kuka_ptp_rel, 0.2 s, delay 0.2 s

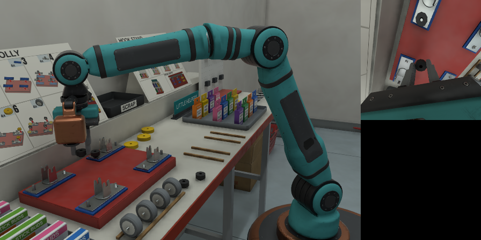R joints -43 21 77 0 83 -81, 649 553 103, -1 0 -100, -83 -56 1, 28. Base. Camera 38 1196 447, 41 -86 -30, -90 -43 -2

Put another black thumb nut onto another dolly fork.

PTP_REL {A1 0.03, A2 0.47, A3 0.10, A4 -0.01, A5 -0.73, A6 -1.20}
GRIP(14.8)
